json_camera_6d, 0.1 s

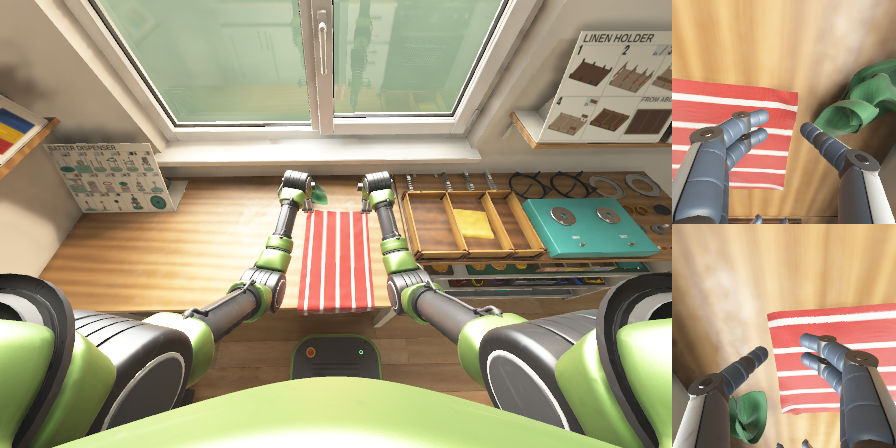R 120 -80 955, -7 50 86, -1 87 -50, 35, tips 0 -26 145, 12 25 147, -12 26 146. L -113 -84 956, 7 50 86, 0 -87 50, 35, tips 0 27 146, 12 -25 147, -12 -25 147. Base. Head 0 58. Camera 1636, 0 -53 -85
{"right": {"position": [0.120, -0.080, 0.955], "rotation": [0.998, 0.038, 0.055, -0.005, 0.866, -0.500], "gripper": 0.035, "thumb": [0.000, -0.026, 0.145], "index": [0.012, 0.025, 0.147], "middle": [-0.012, 0.026, 0.146]}, "left": {"position": [-0.113, -0.084, 0.956], "rotation": [-0.998, 0.034, 0.056, -0.001, -0.867, 0.499], "gripper": 0.035, "thumb": [0.000, 0.027, 0.146], "index": [0.012, -0.025, 0.147], "middle": [-0.012, -0.025, 0.147]}, "base": [0.000, 0.000, 0.000], "head": [-0.001, 1.013]}

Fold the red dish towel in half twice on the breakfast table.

{"right": {"position": [0.120, -0.080, 0.952], "rotation": [0.998, 0.039, 0.055, -0.006, 0.865, -0.501], "gripper": 0.035, "thumb": [0.000, -0.026, 0.146], "index": [0.012, 0.025, 0.147], "middle": [-0.012, 0.026, 0.147]}, "left": {"position": [-0.113, -0.084, 0.953], "rotation": [-0.998, 0.034, 0.056, -0.001, -0.866, 0.500], "gripper": 0.035, "thumb": [0.000, 0.027, 0.146], "index": [0.012, -0.026, 0.147], "middle": [-0.012, -0.025, 0.147]}, "base": [0.000, 0.000, 0.000], "head": [-0.001, 1.013]}
